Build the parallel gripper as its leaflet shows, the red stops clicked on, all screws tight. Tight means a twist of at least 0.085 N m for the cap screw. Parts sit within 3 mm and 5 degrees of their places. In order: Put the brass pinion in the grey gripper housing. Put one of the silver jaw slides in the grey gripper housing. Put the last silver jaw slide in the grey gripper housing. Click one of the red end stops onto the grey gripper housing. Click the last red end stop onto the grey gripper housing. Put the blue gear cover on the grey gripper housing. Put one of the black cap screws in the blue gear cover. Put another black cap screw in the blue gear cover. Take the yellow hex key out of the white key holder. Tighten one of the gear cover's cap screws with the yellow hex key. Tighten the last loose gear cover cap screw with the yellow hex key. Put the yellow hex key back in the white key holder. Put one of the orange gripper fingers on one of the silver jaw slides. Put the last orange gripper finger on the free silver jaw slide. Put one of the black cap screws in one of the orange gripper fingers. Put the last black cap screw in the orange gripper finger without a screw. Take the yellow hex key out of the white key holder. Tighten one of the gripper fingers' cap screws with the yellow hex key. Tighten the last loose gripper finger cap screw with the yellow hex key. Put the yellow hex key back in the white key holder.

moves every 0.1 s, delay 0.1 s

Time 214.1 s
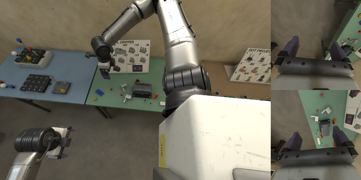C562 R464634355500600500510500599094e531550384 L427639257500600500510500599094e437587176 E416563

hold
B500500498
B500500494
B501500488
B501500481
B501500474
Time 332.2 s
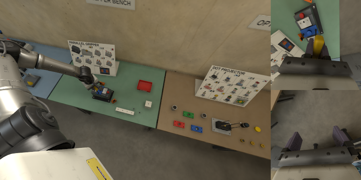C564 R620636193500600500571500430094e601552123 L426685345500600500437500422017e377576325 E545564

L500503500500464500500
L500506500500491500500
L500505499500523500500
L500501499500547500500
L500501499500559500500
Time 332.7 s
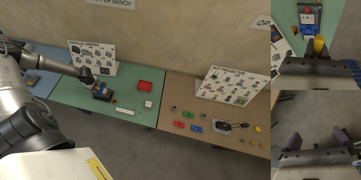C564 R620636193500600500571500430094e601552122 L426686344500600500453500412017e377578324 E545564

L500501499500561500500
L500502499500561500500
L500502499500561500500
L500502499500561500500
L500502499500562500500
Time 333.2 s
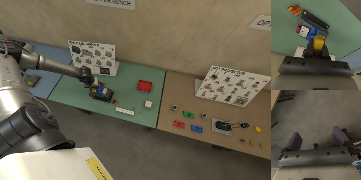C564 R620636193500600500571500430094e601552122 L426686344500600500400500503017e377578324 E545564

L500502499500562500500
L500502500499561500500
L500502500499561500500
L500502499500561499500
L500502499500561499500
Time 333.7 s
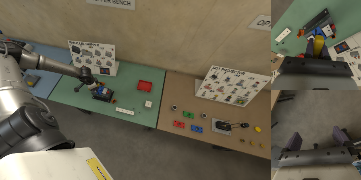C564 R620636193500600500571500430094e601552122 L426686345499600500450500586017e377578324 E545564

L501502499500561500500
L501502499499562500500
L501502499499562500500
L501502499499561499500
L501502499499561499500
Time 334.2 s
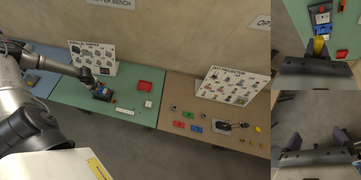C564 R620636193500600500571500430094e601552122 L426686345499600500565500576017e377578324 E545564

L501502499499561500500
L501502499500561500500
L501502499500561500500
L501502499499561500500
L501502499499561500500
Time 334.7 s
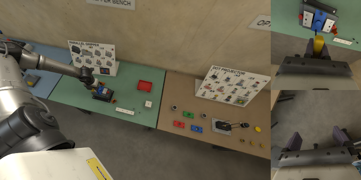C564 R620636193500600500571500430094e601552122 L426686345500600501597501474017e377578325 E545564

L500502499499557500500
L500502499500536500500
L500502499500514500500
hold
hold
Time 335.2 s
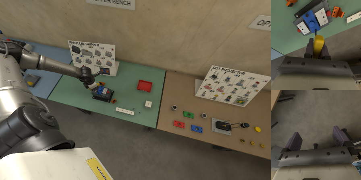C564 R620636193500600500571500430094e601552122 L426686345500600501560501420017e377578325 E545564

L500498499
L500495499500495500500
L499495499499475500500
L499498500499453500500
L500500500500441500500
